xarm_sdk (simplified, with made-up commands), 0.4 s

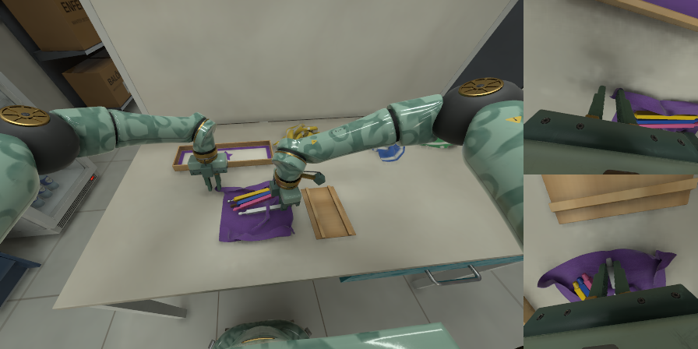R 462 -104 821, 0 0 -100, -99 -10 0, 12. L 554 118 823, -17 0 -99, 1 -100 0, 20. Base. Head -6 49. Camera 169 -7 1309, 66 -6 -75, -10 -100 0
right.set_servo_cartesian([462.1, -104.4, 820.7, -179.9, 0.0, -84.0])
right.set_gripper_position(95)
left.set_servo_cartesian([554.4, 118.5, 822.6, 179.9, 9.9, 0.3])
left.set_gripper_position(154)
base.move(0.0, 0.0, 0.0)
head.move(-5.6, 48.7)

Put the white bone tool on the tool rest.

right.set_servo_cartesian([462.2, -104.5, 820.7, -180.0, 0.1, -84.0])
right.set_gripper_position(0)
left.set_servo_cartesian([551.1, 124.9, 842.9, 180.1, 7.2, -0.1])
base.move(-0.1, 0.1, 0.0)
